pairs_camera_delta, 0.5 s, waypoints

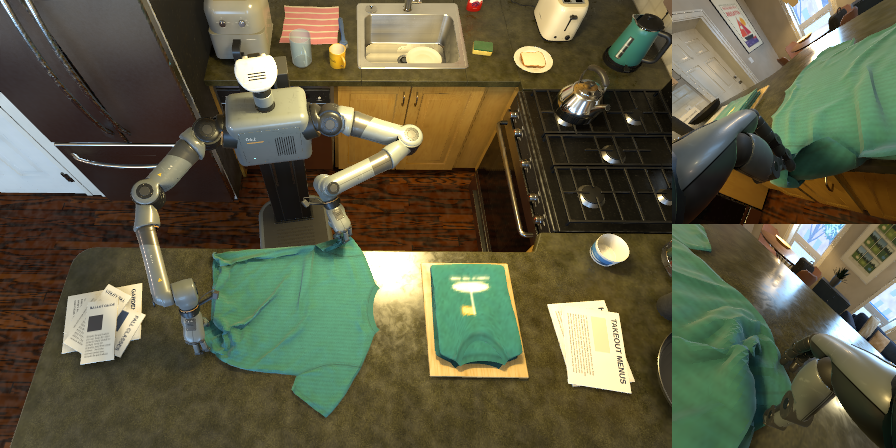R -456 395 1422, 2 45 89, 6 89 -45, 67, tips 17 5 124, 27 89 125, 6 88 125, -13 41 67. L 8 52 1549, 3 60 80, -54 -66 52, 0, tips 11 -48 120, 22 -35 118, 6 -63 126, -13 -48 119. Base. Camera 1459, -1 -46 -89

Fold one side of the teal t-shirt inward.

R: position x=+0 y=+2 z=+4 grip=+1 thumb thumb_x=+0 thumb_y=+0 thumb_z=+0 index index_x=+0 index_y=+1 index_z=+0 middle middle_x=+0 middle_y=+0 middle_z=+1 | L: position x=+1 y=+0 z=+0 thumb thumb_x=+10 thumb_y=-29 thumb_z=-18 index index_x=-1 index_y=+10 index_z=-7 middle middle_x=+0 middle_y=+18 middle_z=-8 ring ring_x=+0 ring_y=+0 ring_z=+0 | base forward=+0 left=+0 turn_left=+0.0
